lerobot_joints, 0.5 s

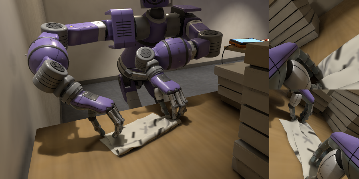R joints -49 110 68 72 147 -57 -83, 563 -369 19, 9 17 -98, 47 86 19, 30, tips 15 25 124, 21 70 125, 4 70 125, -13 70 121. L joints 115 -11 -95 82 29 -102 105, 550 -160 18, 25 6 -97, -94 -24 -26, 22, tips 15 -32 123, 21 -69 125, 4 -69 125, -12 -70 122. Torso joints 244. Camera 1078 -459 331, -89 30 -34, 34 94 -6
{"right_j1.pos": -48.9, "right_j2.pos": 110.3, "right_j3.pos": 68.3, "right_j4.pos": 72.1, "right_j5.pos": 147.3, "right_j6.pos": -56.9, "right_j7.pos": -82.8, "right_grip.pos": 31, "right_thumb_x.pos": 15.3, "right_thumb_y.pos": 25.2, "right_thumb_z.pos": 124.0, "right_index_x.pos": 20.9, "right_index_y.pos": 69.9, "right_index_z.pos": 125.3, "right_middle_x.pos": 3.6, "right_middle_y.pos": 69.8, "right_middle_z.pos": 125.3, "right_ring_x.pos": -12.8, "right_ring_y.pos": 70.0, "right_ring_z.pos": 121.2, "left_j1.pos": 115.0, "left_j2.pos": -10.8, "left_j3.pos": -95.0, "left_j4.pos": 82.4, "left_j5.pos": 28.6, "left_j6.pos": -101.8, "left_j7.pos": 105.2, "left_grip.pos": 23, "left_thumb_x.pos": 15.3, "left_thumb_y.pos": -31.9, "left_thumb_z.pos": 122.9, "left_index_x.pos": 20.9, "left_index_y.pos": -68.9, "left_index_z.pos": 125.5, "left_middle_x.pos": 4.3, "left_middle_y.pos": -69.2, "left_middle_z.pos": 125.3, "left_ring_x.pos": -12.4, "left_ring_y.pos": -69.8, "left_ring_z.pos": 122.0, "t1.pos": 244.3}

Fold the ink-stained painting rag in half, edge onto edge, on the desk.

{"right_j1.pos": -49.8, "right_j2.pos": 111.3, "right_j3.pos": 68.7, "right_j4.pos": 68.5, "right_j5.pos": 148.7, "right_j6.pos": -59.0, "right_j7.pos": -84.9, "right_grip.pos": 35, "right_thumb_x.pos": 14.3, "right_thumb_y.pos": 21.8, "right_thumb_z.pos": 124.6, "right_index_x.pos": 21.4, "right_index_y.pos": 70.5, "right_index_z.pos": 125.4, "right_middle_x.pos": 3.6, "right_middle_y.pos": 69.7, "right_middle_z.pos": 125.3, "right_ring_x.pos": -12.8, "right_ring_y.pos": 70.1, "right_ring_z.pos": 121.2, "left_j1.pos": 114.1, "left_j2.pos": -12.6, "left_j3.pos": -95.0, "left_j4.pos": 83.7, "left_j5.pos": 28.3, "left_j6.pos": -104.6, "left_j7.pos": 106.6, "left_grip.pos": 44, "left_thumb_x.pos": 14.9, "left_thumb_y.pos": -13.5, "left_thumb_z.pos": 125.6, "left_index_x.pos": 21.0, "left_index_y.pos": -69.8, "left_index_z.pos": 125.6, "left_middle_x.pos": 4.3, "left_middle_y.pos": -70.0, "left_middle_z.pos": 125.6, "left_ring_x.pos": -12.4, "left_ring_y.pos": -70.6, "left_ring_z.pos": 122.0, "t1.pos": 244.1}
